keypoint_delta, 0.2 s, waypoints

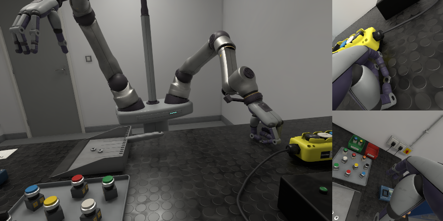R -338 -42 581, 0 100 0, -22 0 -98, 106, tips 16 -12 136, 28 115 137, 5 116 138, -18 116 134. L 315 320 598, 1 100 0, -45 0 89, 0, tips 17 -35 113, 24 -65 114, 5 -35 95, -11 -30 85. Camera 1112, -2 28 96, 100 7 0

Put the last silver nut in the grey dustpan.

R500499500499501500501500500 L495476500498500503502500495t501498500i500502499m500500498r500500498
